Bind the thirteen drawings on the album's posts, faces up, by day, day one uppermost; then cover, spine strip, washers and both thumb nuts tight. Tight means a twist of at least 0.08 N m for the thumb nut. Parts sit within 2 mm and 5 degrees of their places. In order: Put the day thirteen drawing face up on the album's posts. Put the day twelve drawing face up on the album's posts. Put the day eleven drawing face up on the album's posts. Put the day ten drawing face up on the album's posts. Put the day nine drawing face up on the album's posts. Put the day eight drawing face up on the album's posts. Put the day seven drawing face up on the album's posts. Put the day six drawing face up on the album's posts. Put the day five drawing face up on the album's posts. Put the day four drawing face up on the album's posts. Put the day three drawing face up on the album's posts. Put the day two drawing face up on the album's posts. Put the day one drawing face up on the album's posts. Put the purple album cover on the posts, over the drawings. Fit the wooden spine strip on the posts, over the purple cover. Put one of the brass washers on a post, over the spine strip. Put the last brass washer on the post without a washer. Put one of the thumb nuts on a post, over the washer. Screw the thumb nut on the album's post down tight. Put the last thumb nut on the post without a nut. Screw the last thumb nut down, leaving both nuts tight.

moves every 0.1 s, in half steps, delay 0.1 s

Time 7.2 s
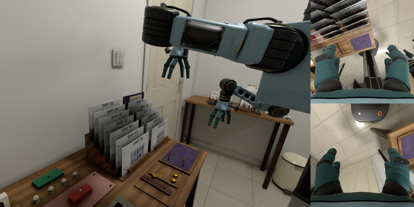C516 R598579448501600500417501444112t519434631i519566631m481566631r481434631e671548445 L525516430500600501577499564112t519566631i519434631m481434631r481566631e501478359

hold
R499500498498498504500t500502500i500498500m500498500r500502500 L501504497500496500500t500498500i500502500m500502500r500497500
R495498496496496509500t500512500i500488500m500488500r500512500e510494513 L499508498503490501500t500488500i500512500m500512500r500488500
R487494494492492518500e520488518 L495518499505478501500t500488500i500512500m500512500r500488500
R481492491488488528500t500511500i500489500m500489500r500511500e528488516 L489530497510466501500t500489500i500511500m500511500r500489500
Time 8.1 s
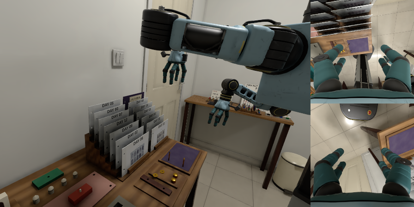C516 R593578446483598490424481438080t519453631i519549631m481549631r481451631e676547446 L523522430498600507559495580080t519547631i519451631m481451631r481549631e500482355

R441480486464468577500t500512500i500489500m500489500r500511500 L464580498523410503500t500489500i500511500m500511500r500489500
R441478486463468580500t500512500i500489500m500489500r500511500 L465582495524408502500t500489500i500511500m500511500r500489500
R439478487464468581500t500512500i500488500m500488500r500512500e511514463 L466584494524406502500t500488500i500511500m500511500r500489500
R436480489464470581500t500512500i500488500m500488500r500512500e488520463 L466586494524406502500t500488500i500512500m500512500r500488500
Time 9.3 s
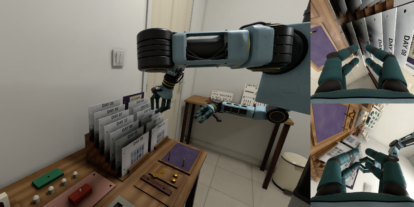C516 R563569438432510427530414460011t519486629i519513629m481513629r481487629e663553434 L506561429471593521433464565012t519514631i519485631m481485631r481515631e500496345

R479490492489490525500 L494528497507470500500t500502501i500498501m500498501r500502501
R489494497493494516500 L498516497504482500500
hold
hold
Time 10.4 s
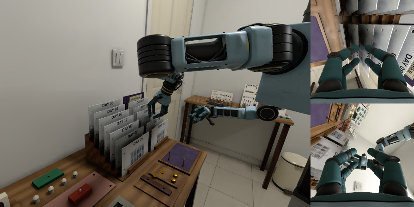C516 R558567436437491423549418470023t519480631i519519631m481519631r481481631e652552435 L503567428466592519421461547011t519513631i519486631m481486631r481514631e500499346

hold
R504498500
hold
hold
hold
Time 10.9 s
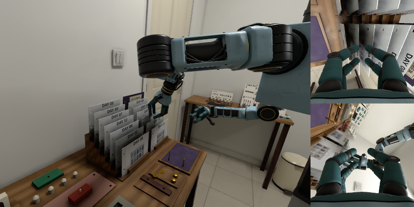C516 R558567436437491423549418470023t519480631i519519631m481519631r481481631e653552435 L504567428466592519421461547011t519513631i519486631m481486631r481514631e500499346

R502500499 L502504499
L502510499
L501526497e501502509
R500502500 L500538496
L499544494
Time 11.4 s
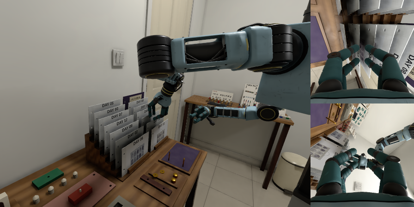C516 R558567436437491423549418470023t519480631i519519631m481519631r481481631e652552435 L504569428466592519421461547011t519514631i519486631m481486631r481514631e500499346

R500504500 L500542496
L501530497
R501502497 L503518498t500495500i500504500m500504500r500496500
R501502497 L503508498
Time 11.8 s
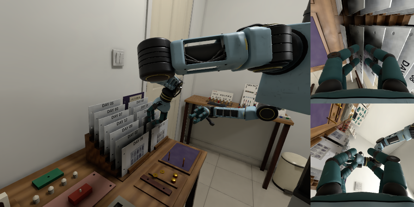C516 R558567436437491423549418470023t519480631i519519631m481519631r481481631e652552435 L503575428466592519421461547011t519513631i519486631m481486631r481514631e500501347

R499502498 Li500504500m500504500r500496500
R499504498 L502498499499500498500t500495500i500504500m500504500r500496500
L502494499496500493500t500495500i500504500m500504500r500496500
L500484500489500481500t500498500i500504500m500504500r500496500
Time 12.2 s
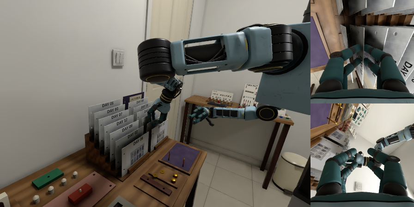C516 R558568436437491422549418470023t519480631i519519631m481519631r481481631e651552435 L503576427466592519421461547002t519508631i519490631m481490631r481509631e500501347

R502502499 L497472499482500469500t500501500i500499500m500499500r500496500
L497454502476500459500t500488494i500518491m500518491r500483492
R501502502 L499436503474500455500t500476485i500534477m500534477r500468478
R501500502 L502414503479500464500t500469477i500543462m500543462r500460463
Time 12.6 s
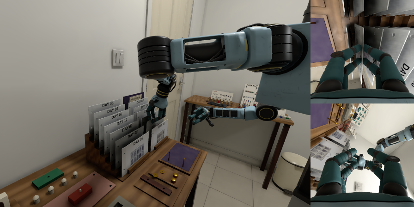C516 R557568436437491423549418470023t519480631i519519631m481519631r481481631e651551435 L503572427481598509416479550000t519506631i519492631m481492631r481505631e500499348

L504398502485500474500i500541464
L503392501t500472479i500541463m500541463
R503498498 L503396498495500491500t500472480r500462465
L507410496496500493500
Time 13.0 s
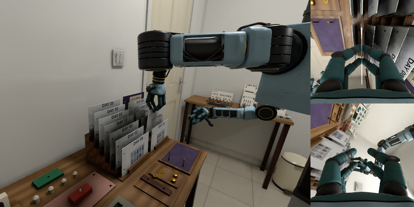C516 R557569436437491422549418470023t519480631i519519631m481519631r481481631e651551436 L503557427495600502414495551000t519504629i519493630m481493630r481504630e500495350

L510430494495500491500
L518458487490500483500
L526484480482500473500
L537508471475500461500
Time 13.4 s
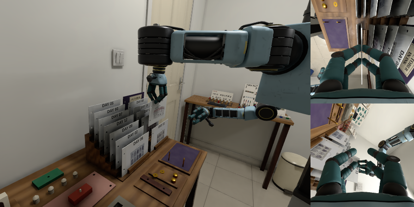C516 R557569436437491423549418470023t519480631i519519631m481519631r481481631e651551435 L505547426501600499414502551000t519504629i519493630m481493630r481504630e499492350

L546522464471500450500
L552530458466500443500
L552532455465500441500e505526525
L554534454464500440500e506528526
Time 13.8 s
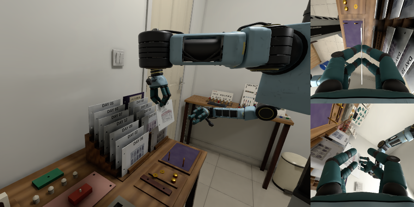C516 R557569436437491423549418470023t519480631i519519631m481519631r481481631e651551435 L512551421526595483418531548000t519504629i519493630m481493630r481504630e500494352

L557536455464500440500
L557534455465500441500
L555534456467500445500
L547530461472500452500
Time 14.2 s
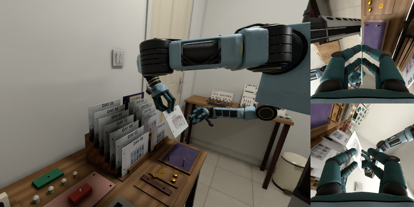C516 R557569436437491423549418470023t519480631i519519631m481519631r481481631e651551435 L520556413554577467433564539000t519504629i519493630m481493630r481504630e501499356

L537524469477500460500
L527516479484500472500
hold
L510504494t500473481
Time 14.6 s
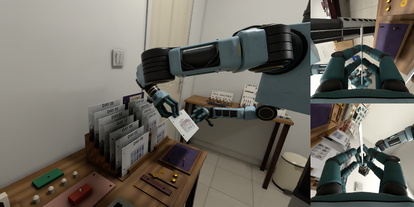C516 R557569436437491423549418470023t519480631i519519631m481519631r481481631e651551435 L526559409569560458449580530000t519504629i519493630m481493630r481504630e502505359

hold
hold
hold
R499498494
R494496485501500502500
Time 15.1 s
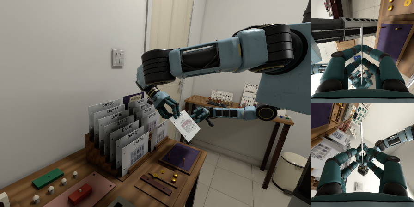C516 R557569436437491423549418470023t519480631i519519631m481519631r481481631e651551435 L527560408570558458450581529000t519504629i519493630m481493630r481504630e502505359

R483494471
R473492458500500504500
R467492452500502504500
R466494455500502504500
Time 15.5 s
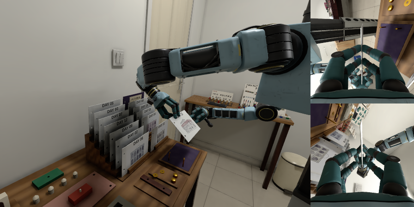C516 R554568432438490422550419470023t519480631i519520631m481520631r481481631e650552434 L527560408570558458450581529000t519504629i519493630m481493630r481504630e502505359

R477496465
R487496478501500502500t500505500i500496500m500496500r500504500
hold
Ri500495500m500495500r500505500
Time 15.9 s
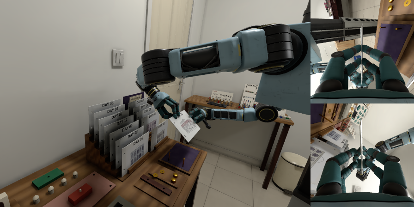C516 R550567427437490423551419469020t519482631i519518631m481518631r481482631e647552431 L527560408570558458450581529000t519504629i519493630m481493630r481504630e502505359

Rt500505500i500495500m500495500r500505500
R502498499t500505500i500496500m500496500r500504500
Ri500495500m500495500r500505500 Lt500474482i500541462m500541462r500462464
Rt500505500i500495500m500495500r500505500
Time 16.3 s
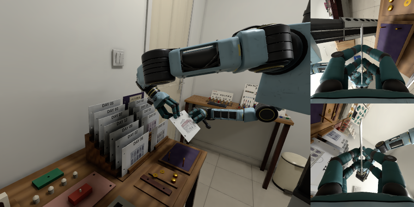C516 R550567427437490423551420469009t519488631i519513631m481513631r481487631e647552431 L527560408570558458450581529000t519504629i519493630m481493630r481504630e502505359

Rt500505500
Rt500505500i500495500m500495500r500505500
Rt500499500i500495500m500495500r500505500
Rt500499500i500495500
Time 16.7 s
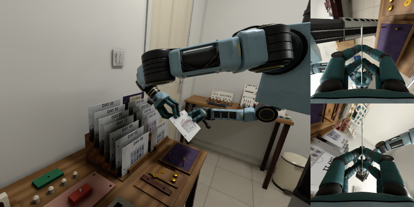C516 R550567427437490423551420469000t519493631i519508631m481508631r481492631e647552431 L527560408570558458450581530000t519504629i519493630m481493630r481504630e502505359

Rt500513494i500483491m500483491r500517491
Rt500526485i500469477m500468477r500533476 Lt500480488i500534474m500534474r500469476
Rt500533477i500460463m500460463r500542461 L498492504t500493496i500513493m500513493r500488493
Rt500530477r500541462 L491486508t500501500i500499500m500499500r500501500
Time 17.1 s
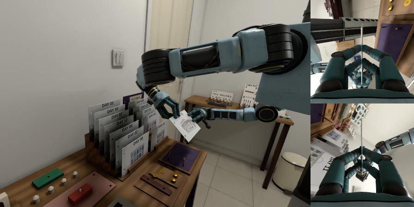C516 R550567427437490423551420469000t519494630i519506631m481505631r481494631e647552431 L527560408570558458450581530000t519504630i519493630m481493630r481504630e502505359

R503500501t500530478r500540463 L482478513501500502500t500503500i500497500m500497500r500503500
R504504502499500498500 L477474516504500507500t500504500i500495500m500495500r500504500
R504510502498500492500t500529479 L480474514510500517500t500512500i500489500m500489500r500512500
R505516504496500486500 L488478507516500528500t500512501i500490500m500490500
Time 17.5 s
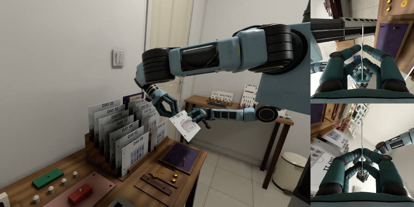C516 R550568427437490423550419470000t519495630i519505630m481505630r481494630e647552431 L524557410569560459449580530003t519508630i519489631m481489631r481508630e503504360

R506526503494502478500 L496482500525500543500t500509501i500493500m500493500r500509501
R509534504492502470500 L503484494531500553500i500498500
R510542506489504465500 L507486491538500564500
R510546508488504460500 L508488490540500567500t500496500i500504500m500504500r500496500
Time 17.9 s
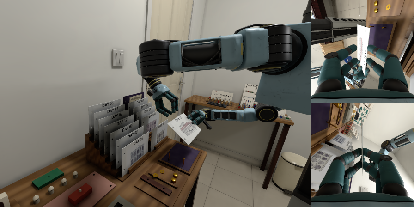C516 R550572428436495424540413472000t519495630i519505630m481505630r481494630e648552431 L522555411553578467432562540022t519519631i519481631m481481631r481518631e501500354

R508548509486504457500 L511488491542500568500
R506548510488502456500 L511488491543500570500t500496500i500504500
R505548509488502456500 L511490491542500568500t500497500i500505499m500504499r500495499
R507548508488502456500 L511490491541500566500t500490496i500516494m500516494r500483493
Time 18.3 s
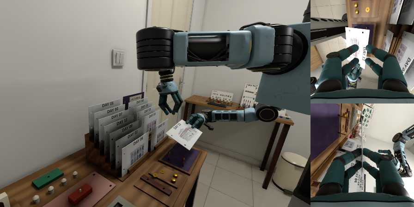C516 R551580429435504425519404478000t519495630i519505630m481505630r481494630e649552432 L522554410519597487416523549014t519515631i519485631m481485631r481515631e500495342

R507544508488504460500 L511492491536500558500t500496499i500506498m500506498r500494498
R507538508490504467500 L510492494528500548500t500502501i500498501m500498501r500503501
R506528506492502475500 L509494495520500534500
R505518504496502481500 L508496498513500522500
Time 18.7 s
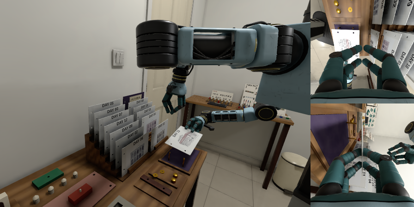C516 R551587430435513425499401484000t519495630i519505630m481505630r481494630e648551434 L523553409488599505414487550005t519512630i519491629m481490629r481509629e500493335

hold
L503498498i500498501m500499501
R502500499499500498500
hold
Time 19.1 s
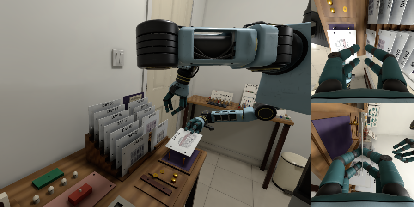C516 R551589431436516425492401485000t519495630i519505630m481505630r481494630e648551435 L523553409481598510416479549011t519514631i519487631m481486631r481513631e500493334

hold
hold
R501500497 L491500496501500502500
R499504494 L477502493502500503500
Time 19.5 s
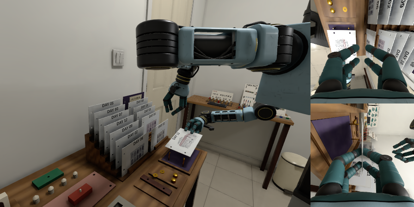C516 R551589431436516425492401486000t519495630i519505630m481505630r481494630e648551435 L523553409481598510416479549012t519514631i519486631m481486631r481513631e500493334

R494506485500498500500 L449504484503500505500
R490510478500496500500 L420508475504500507500
R490510478 L392510466505500509500
R492508482 L372514457507500512500
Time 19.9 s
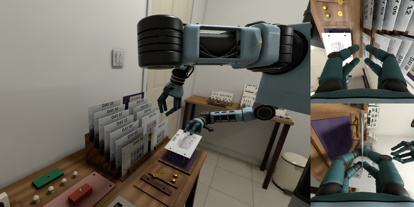C516 R550590429437516424492401486000t519495630i519505630m481505630r481494630e646550434 L514554406479597511416476549012t519514631i519486631m481486631r481513631e502493329

R497512488 L359512451507500512500
R501514495 L356510448508500514500
R500516500 L355508446506500515500
R499512503 L357510447506500515500
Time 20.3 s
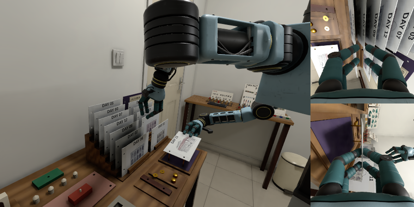C516 R549592427437516424492401486000t519495630i519505630m481505630r481494630e644550434 L493556399474595515418470548012t519514631i519486631m481486631r481513631e506490317

R503510501t500528480i500460463 L366510454506500515500
R511510498 L377508461505500513500
R509514499 L403504474506500510500
R505518501 L432502482
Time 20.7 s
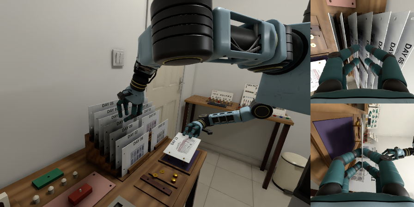C516 R549594427437516424492401486000t519494630i519505630m481505630r481494630e642549434 L472558392468593518420463547012t519514631i519486631m481486631r481513631e509489311

R501518502 L462500490503500505500
R500518500
hold
hold
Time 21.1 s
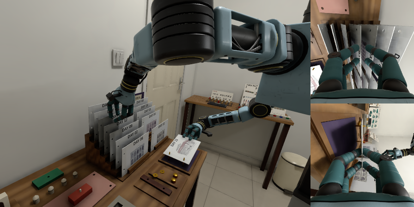C516 R549597427437516424493401486000t519494630i519505630m481505630r481494630e640548435 L465558391466592519421461547012t519514631i519486631m481486631r481513631e509489310

hold
hold
hold
R502500499504500495500t500515492i500476485m500477486r500524485 L503504501
R502502499509500492500t500501500i500501500m500499500r500499500 L501512502
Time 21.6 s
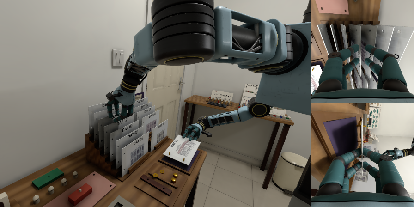C516 R549598427437516424492401486000t519494630i519505630m481505630r481494630e639548435 L465558391465592519421460547012t519514631i519486631m481486631r481513631e509489310

R502504496518500483500t500498500i500502500m500502500r500498500 L498522501
R502508496524500477500t500496500i500504500m500504500r500496500e534512503 L498530501
R500512496528502472500t500494500i500505500m500506500r500495500e534510506 L498534501
R499518494528502472500t500493500i500506500m500507500r500495500e524504509 L498534501
